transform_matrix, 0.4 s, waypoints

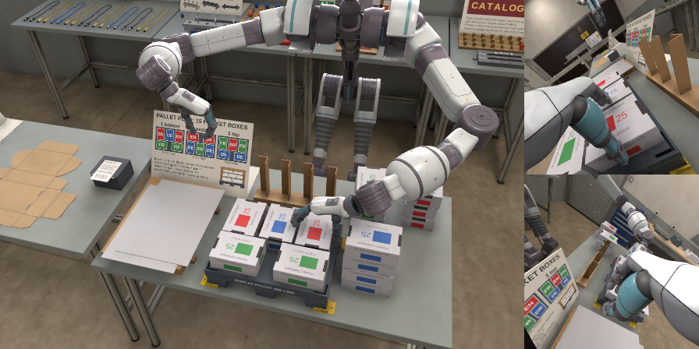R 631 -421 1082, 0 0 -100, 2 100 0, 31, tips 22 32 153, 30 83 155, 6 84 155. L 783 19 874, 0 -22 -97, 0 97 -22, 114, tips 21 9 153, 30 -122 156, 6 -129 155. Base. Camera 1796 176 2035, -70 -23 -67, -27 96 -5
right matrix: -1.000 0.018 0.003 0.631 0.018 1.000 0.004 -0.421 -0.003 0.004 -1.000 1.082; gripper: 0.031; thumb: 0.022 0.032 0.153; index: 0.030 0.083 0.155; middle: 0.006 0.084 0.155
left matrix: -1.000 0.004 -0.004 0.783 0.005 0.974 -0.224 0.019 0.003 -0.225 -0.974 0.874; gripper: 0.114; thumb: 0.021 0.009 0.153; index: 0.030 -0.122 0.156; middle: 0.006 -0.129 0.155
base: 0.000 0.000 0.000

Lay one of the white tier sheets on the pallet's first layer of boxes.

right index: 0.030 0.084 0.155
left matrix: -1.000 0.004 -0.004 0.783 0.005 0.975 -0.224 0.019 0.003 -0.224 -0.975 0.874; gripper: 0.119; thumb: 0.022 0.013 0.152; index: 0.030 -0.129 0.154; middle: 0.006 -0.131 0.155
